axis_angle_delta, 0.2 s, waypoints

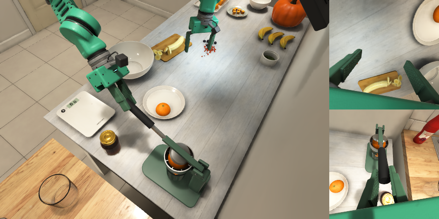R 413 -491 1091, 65 -27 -71, 0 -93 36, 23. L 477 9 973, -1 -10 -100, -79 -61 7, 104. Base. Camera 627 -767 1564, -21 54 -82, 92 39 2

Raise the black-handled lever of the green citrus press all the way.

right position: 2.0 -0.4 3.5; rotation: 0.45 -0.26 0.86 4.1; gripper: 2.0
left position: 0.0 0.0 0.0
base: 0.0 0.0 0.0
